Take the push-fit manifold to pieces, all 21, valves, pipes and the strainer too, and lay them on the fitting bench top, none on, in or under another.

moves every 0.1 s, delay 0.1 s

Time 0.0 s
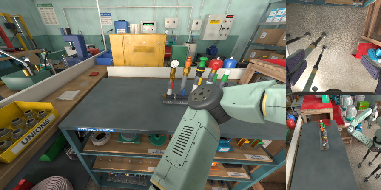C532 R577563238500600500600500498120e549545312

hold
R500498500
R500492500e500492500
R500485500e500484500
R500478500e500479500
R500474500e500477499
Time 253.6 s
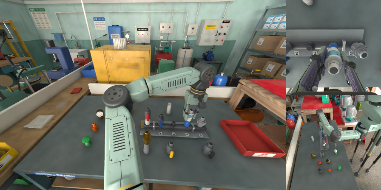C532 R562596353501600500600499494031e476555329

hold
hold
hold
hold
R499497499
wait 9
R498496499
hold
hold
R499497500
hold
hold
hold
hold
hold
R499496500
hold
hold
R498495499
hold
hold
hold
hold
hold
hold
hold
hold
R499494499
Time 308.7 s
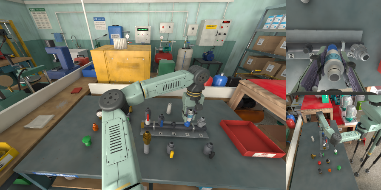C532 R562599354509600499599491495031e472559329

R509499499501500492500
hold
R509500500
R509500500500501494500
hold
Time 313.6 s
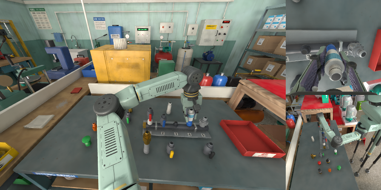C532 R564598354523597500597477495032e467564328

hold
R508496498
R508495498
hold
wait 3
R509496498
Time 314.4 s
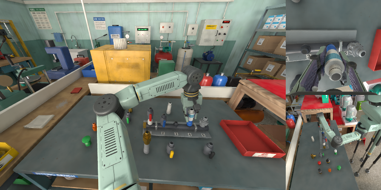C532 R564598354523597500597477495032e467563328

hold
hold
R508495498
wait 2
R509494499
hold
R508494498
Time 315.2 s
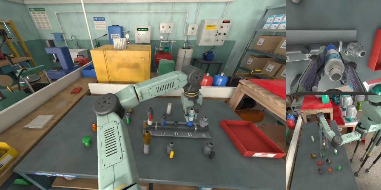C532 R564598354523597500597477495032e467563328

hold
hold
hold
R508497499500500497500
R507499499500500499500
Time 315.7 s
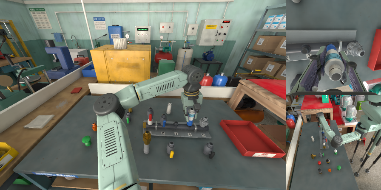C532 R564597354523597500597477495032e467563328

R506501499500501501500
R504503499500501503500
R503504500500500504500
R502504500500500505500
R500503500500500504500
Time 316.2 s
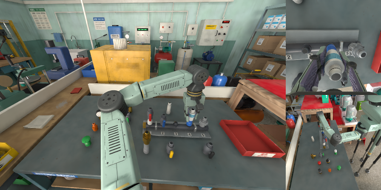C532 R565598354515599500599485495032e471560329

R499502499500500503500
hold
hold
R499501500
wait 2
R499501500500500501514
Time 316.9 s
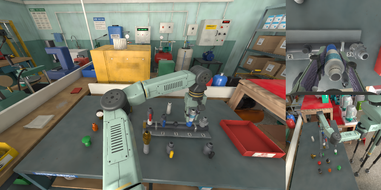C532 R565599354511599500599489495032e473559330

R499501500500500501513
R499500500
hold
R500499500500500501500
R500499500500500503500
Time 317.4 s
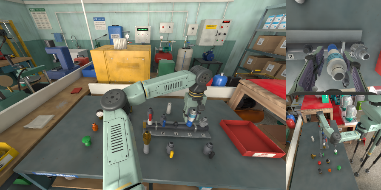C532 R565599354510599501599490494046e474559330

R500498499499500505500
R501496499499500506500
R501496500500500505500
R500497500500500504500
R499498500500501503500
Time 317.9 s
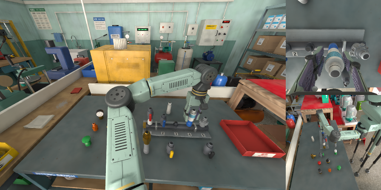C532 R565598354502600500600498495046e478556330

hold
hold
hold
R500501500500500500474
R501501501
hold
